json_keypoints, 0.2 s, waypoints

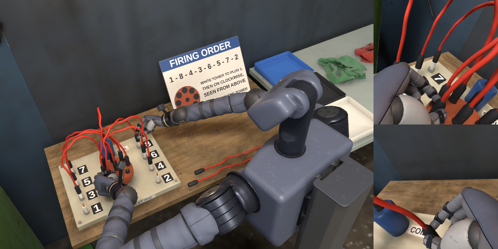R 717 111 104, 7 82 -57, 99 -12 -4, 2, tips 17 35 124, 16 59 125, 6 45 62, -10 44 56, -22 42 51. L 595 318 130, 65 -52 -54, -64 -77 -3, 2, tips 16 -37 122, 16 -62 126, 7 -45 62, -10 -43 55, -22 -42 51. Base. Camera -309 571 1218, 59 -41 -70, -62 -78 -6
{"right": {"points": [707.7, 12.3, 171.9, 705.8, 112.1, 104.4, 727.6, 109.4, 103.4], "thumb": [16.6, 35.0, 123.9], "index": [16.0, 59.2, 124.7], "middle": [6.5, 44.9, 62.4], "ring": [-9.8, 43.9, 55.7], "little": [-21.8, 42.4, 50.7]}, "left": {"points": [516.5, 381.0, 195.5, 587.9, 309.6, 129.7, 602.0, 326.4, 130.5], "thumb": [16.2, -37.0, 122.4], "index": [16.2, -62.4, 125.8], "middle": [6.5, -45.3, 62.4], "ring": [-10.5, -43.0, 55.4], "little": [-22.2, -42.2, 50.5]}, "base": [0.0, 0.0, 0.000]}

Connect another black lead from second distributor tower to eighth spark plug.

{"right": {"points": [707.6, 9.7, 172.0, 706.2, 109.1, 104.1, 726.1, 106.7, 103.1], "thumb": [16.6, 33.9, 123.9], "index": [15.9, 59.7, 124.7], "middle": [6.4, 44.7, 61.7], "ring": [-9.9, 43.9, 55.6], "little": [-21.4, 42.4, 50.9]}, "left": {"points": [513.4, 383.7, 196.3, 584.8, 312.8, 130.1, 597.7, 328.1, 130.6], "thumb": [16.7, -36.3, 122.5], "index": [16.1, -62.8, 125.8], "middle": [6.5, -45.3, 62.5], "ring": [-10.7, -43.1, 55.1], "little": [-21.6, -41.7, 50.1]}, "base": [-0.1, 0.0, 0.000]}
